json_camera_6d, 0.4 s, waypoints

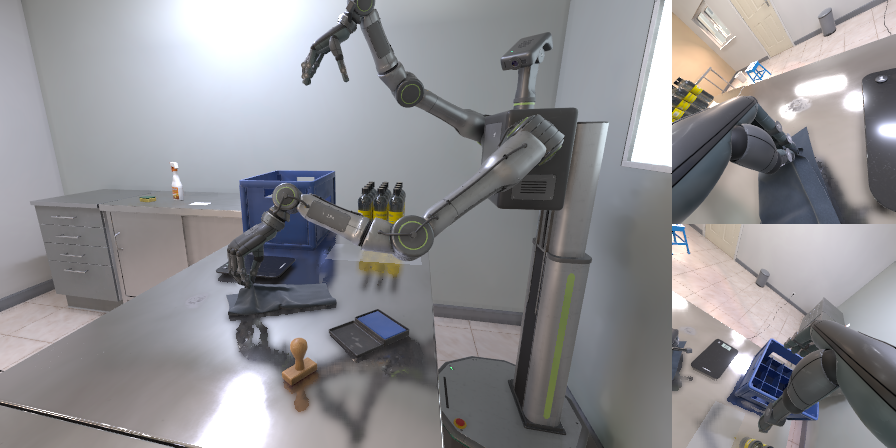R -34 -478 1085, 1 97 26, -97 -5 23, 114, tips 18 -13 147, 25 124 148, 5 125 149, -15 125 145, -33 123 122. L -240 149 893, -2 97 24, 92 -7 38, 0, tips 19 -47 148, 27 -61 150, 6 -58 149, -15 -57 145, -33 -60 130. Camera 426, -1 -97 -25
{"right": {"position": [-0.034, -0.478, 1.085], "rotation": [-0.238, 0.251, -0.938, -0.971, -0.047, 0.234], "gripper": 0.114, "thumb": [0.018, -0.013, 0.147], "index": [0.025, 0.124, 0.148], "middle": [0.005, 0.125, 0.149], "ring": [-0.015, 0.125, 0.145], "little": [-0.033, 0.123, 0.122]}, "left": {"position": [-0.240, 0.149, 0.893], "rotation": [-0.389, -0.229, 0.892, 0.921, -0.075, 0.382], "gripper": 0.000, "thumb": [0.019, -0.047, 0.148], "index": [0.027, -0.061, 0.150], "middle": [0.006, -0.058, 0.149], "ring": [-0.015, -0.057, 0.145], "little": [-0.033, -0.060, 0.130]}}

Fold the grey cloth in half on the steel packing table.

{"right": {"position": [-0.035, -0.478, 1.086], "rotation": [-0.238, 0.250, -0.938, -0.971, -0.048, 0.233], "gripper": 0.114, "thumb": [0.018, -0.013, 0.147], "index": [0.025, 0.124, 0.148], "middle": [0.005, 0.125, 0.149], "ring": [-0.015, 0.125, 0.145], "little": [-0.033, 0.123, 0.122]}, "left": {"position": [-0.232, 0.116, 0.849], "rotation": [-0.388, -0.229, 0.893, 0.921, -0.076, 0.381], "gripper": 0.001, "thumb": [0.023, -0.086, 0.128], "index": [0.022, -0.037, 0.139], "middle": [0.006, -0.048, 0.143], "ring": [-0.015, -0.058, 0.145], "little": [-0.033, -0.060, 0.130]}}
